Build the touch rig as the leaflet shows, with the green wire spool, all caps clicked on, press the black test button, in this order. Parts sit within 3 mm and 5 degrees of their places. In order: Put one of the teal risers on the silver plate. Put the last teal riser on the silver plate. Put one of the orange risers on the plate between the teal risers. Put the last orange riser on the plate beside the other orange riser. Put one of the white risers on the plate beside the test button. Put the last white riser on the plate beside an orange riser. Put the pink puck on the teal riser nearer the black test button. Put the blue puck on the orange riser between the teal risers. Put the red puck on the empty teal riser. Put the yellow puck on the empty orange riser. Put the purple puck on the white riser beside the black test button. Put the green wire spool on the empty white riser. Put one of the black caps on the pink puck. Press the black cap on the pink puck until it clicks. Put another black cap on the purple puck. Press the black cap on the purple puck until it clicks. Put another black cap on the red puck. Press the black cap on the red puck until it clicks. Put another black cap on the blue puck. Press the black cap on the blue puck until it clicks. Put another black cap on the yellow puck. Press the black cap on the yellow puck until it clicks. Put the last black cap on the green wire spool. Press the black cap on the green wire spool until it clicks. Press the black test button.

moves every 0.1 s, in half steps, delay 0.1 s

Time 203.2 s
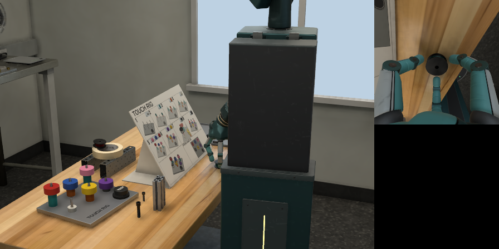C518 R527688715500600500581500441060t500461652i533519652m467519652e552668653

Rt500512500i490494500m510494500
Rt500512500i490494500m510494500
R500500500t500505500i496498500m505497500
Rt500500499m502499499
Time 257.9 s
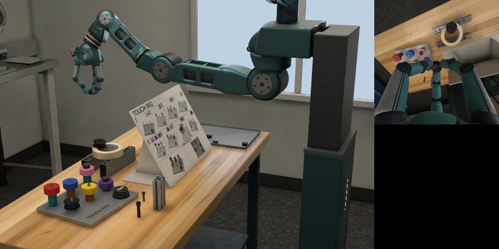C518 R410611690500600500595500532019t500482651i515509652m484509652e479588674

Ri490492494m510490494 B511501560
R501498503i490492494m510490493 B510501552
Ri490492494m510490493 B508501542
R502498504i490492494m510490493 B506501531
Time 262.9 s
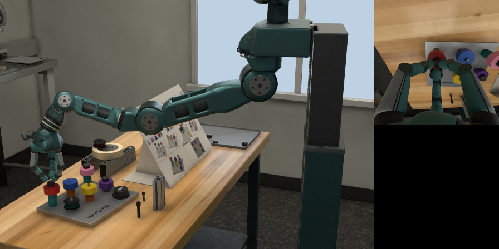C518 R388664630500600500585500552013t500485652i512507652m487507652e467619637

R501504498t500502500i499500500m501499500
R500510500t500504498i494496497m506496497
R500516500t500501500i499499500m501500500
R500518500t500502500i497498499m503499499
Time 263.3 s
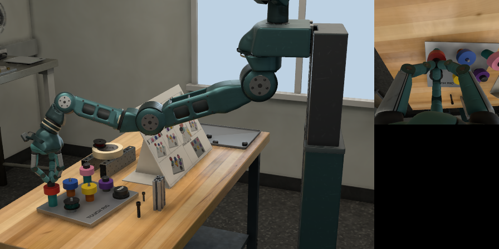C518 R388665630500600500585500552006t500489651i510506652m490506652e468620636

R500524500t500503499i493496497m506496497
hold
R498524499499500497500
Rt500501499
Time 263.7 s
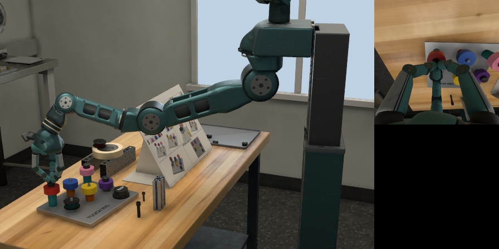C518 R388666630499600501585501552004t500492651i510505652m490506652e468620637

hold
R500522500
R500508500t500497501i497498498m503498498
R501490503t500489502i505503500m495503500
R504472529499506497500t500483502i512507500m488507500
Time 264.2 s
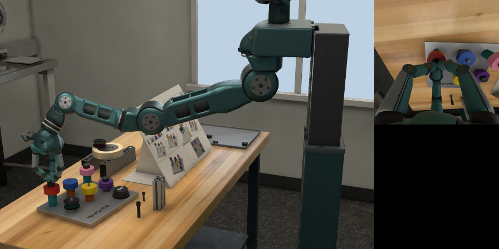C518 R388666630500600500585500552003t500492650i509505652m490506652e468620637

R510458564500512500500t500486501i514508501m487508501
R516460588500516500500m491505501
R518468594500518500500
R515470595500518500500
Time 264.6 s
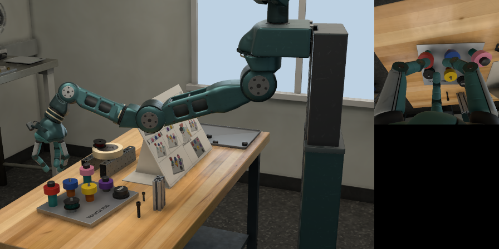C518 R390659641500600500589499546033t500475652i521512652m479512652e468619642

R517470593500516500500
R517468593500516500500
R518470594500518500500
R517470593500518500500
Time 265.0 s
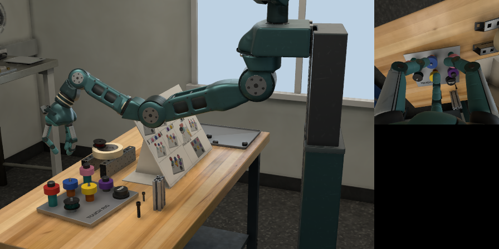C518 R393652662500600500594500534035t500474652i523513652m478513652e469619653

R516472588500516500500
R512480568500512500500
R508486542
R504494519503504499500
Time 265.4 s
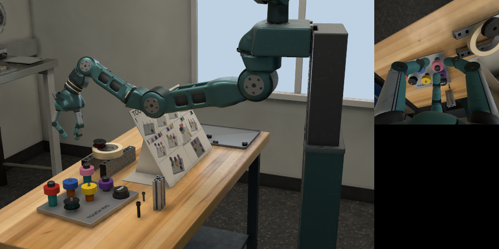C518 R396646680500600499597500522035t500474652i523513652m478513652e471614663

hold
R498500499500500500500
hold
hold
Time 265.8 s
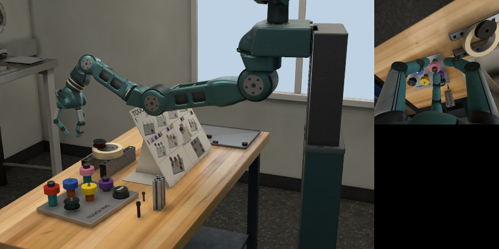C518 R397646683500600500598500521035t500474652i523513652m478513652e471613664

hold
B500500494
B500500483
B500500468
